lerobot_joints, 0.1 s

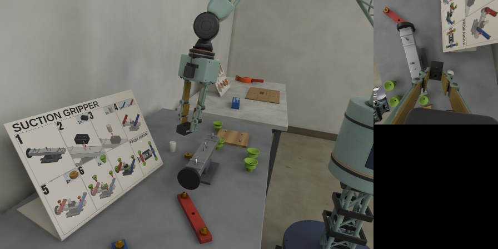R joints 68 43 104 12 27 -57, 368 -738 156, 13 -7 -99, -36 -93 2, 39. Torso joints 240. Base. Camera 1179 -485 500, -88 -28 -38, -33 94 6
{"j1.pos": 67.6, "j2.pos": 43.2, "j3.pos": 103.8, "j4.pos": 11.8, "j5.pos": 26.7, "j6.pos": -56.6, "grip.pos": 22, "t1.pos": 240.0, "forward.pos": 0.0, "left.pos": 0.0, "turn_left.pos": 0.0}

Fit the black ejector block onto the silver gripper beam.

{"j1.pos": 65.7, "j2.pos": 40.9, "j3.pos": 106.3, "j4.pos": 14.1, "j5.pos": 29.7, "j6.pos": -71.4, "grip.pos": 16, "t1.pos": 240.0, "forward.pos": 0.0, "left.pos": -0.1, "turn_left.pos": 0.0}
